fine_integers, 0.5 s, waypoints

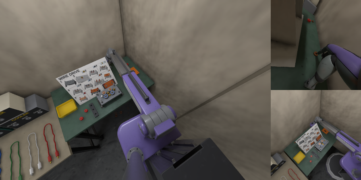R 846 96 36, -1 0 -100, 34 94 -1, 65, tips 15 -10 122, 16 103 119, 6 36 87, -8 32 78, -18 32 70. Base. Camera 16 140 826, 45 -23 -86, -46 -89 0
84635,9600,3552,-5441,-30886,89,6460,1497,-1020,12193,1570,10281,11876,604,3599,8677,-843,3156,7809,-1827,3201,7014,0,0,0

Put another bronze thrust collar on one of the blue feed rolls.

85011,10645,3379,-5452,-30891,55,6434,1464,-1023,12196,1573,10217,11897,574,3594,8616,-843,3139,7736,-1798,3209,7025,22,-1,0
